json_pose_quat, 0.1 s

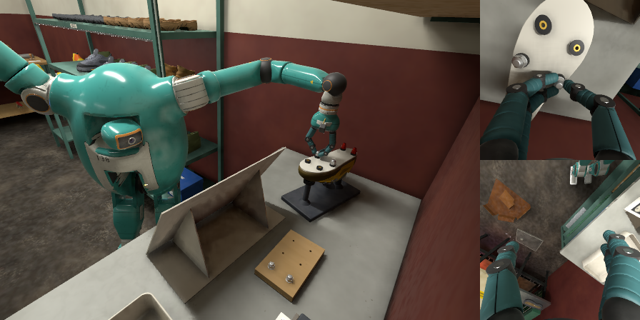R 364 -306 468, 0 0 -100, 0 100 0, 126, tips 0 -75 146, 12 74 147, -12 74 147. L 115 682 198, -1 0 -100, -53 -85 1, 5, tips 0 13 145, 12 -11 145, -12 -9 145. Base. Camera 850 334 600, -86 8 -51, 7 100 4
{"right": {"position": [0.364, -0.306, 0.468], "rotation": [0.001, 0.000, 1.000, 0.000], "gripper": 0.126, "thumb": [0.000, -0.075, 0.146], "index": [0.012, 0.074, 0.147], "middle": [-0.012, 0.074, 0.147]}, "left": {"position": [0.115, 0.682, 0.198], "rotation": [0.002, 0.962, -0.274, -0.003], "gripper": 0.005, "thumb": [0.000, 0.013, 0.145], "index": [0.012, -0.011, 0.145], "middle": [-0.012, -0.009, 0.145]}, "base": [0.000, 0.000, 0.000]}

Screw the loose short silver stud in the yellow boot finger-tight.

{"right": {"position": [0.365, -0.306, 0.468]}, "left": {"position": [0.117, 0.684, 0.199], "rotation": [0.003, 0.949, -0.314, 0.000], "gripper": 0.000, "thumb": [0.000, -0.008, 0.134], "index": [0.012, 0.003, 0.140], "middle": [-0.012, 0.004, 0.139]}}
